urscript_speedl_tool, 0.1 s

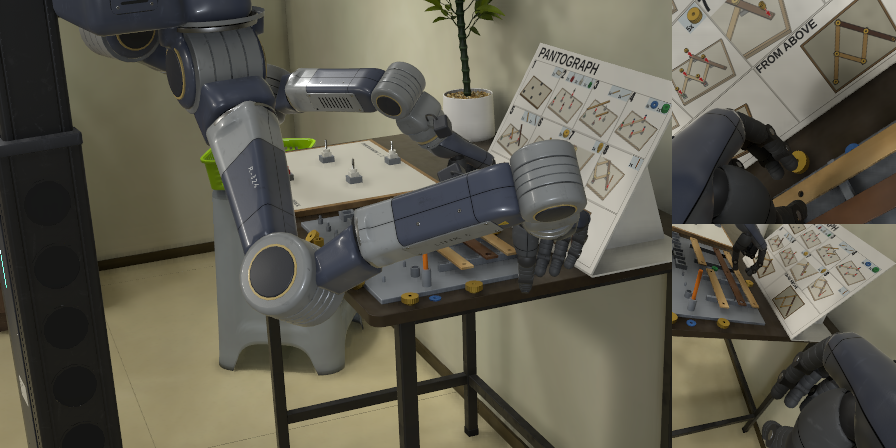R 198 500 1230, -8 95 30, 34 -26 90, 20, tips 15 30 124, 21 64 126, 4 64 125, -12 65 122, -28 67 109. L 184 581 1712, -1 100 0, -94 0 -33, 26, tips 15 -27 124, 23 -67 125, 6 -68 125, -10 -40 66, -22 -39 60. Base. Camera 629, -2 33 94, 100 6 0

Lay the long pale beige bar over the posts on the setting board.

speedl(in_tool([0.000, 0.000, 0.000, 0.00, 0.00, 0.00]), a=5) # right
rq_move(203) # right
set_thumb([0.000, 0.000, 0.000]) # right
set_index([0.000, 0.000, 0.000]) # right
set_middle([0.000, 0.000, 0.000]) # right
set_ring([0.000, 0.000, 0.000]) # right
set_little([0.000, 0.000, 0.000]) # right
speedl(in_tool([0.011, -0.002, 0.049, 0.00, 0.00, 0.00]), a=5) # left
rq_move(186) # left
set_thumb([0.000, 0.000, 0.000]) # left
set_index([0.000, 0.000, 0.000]) # left
set_middle([0.000, 0.000, 0.000]) # left
set_ring([0.000, 0.000, 0.000]) # left
set_little([0.000, 0.000, 0.000]) # left
set_base([0.000, 0.000, 0.00])
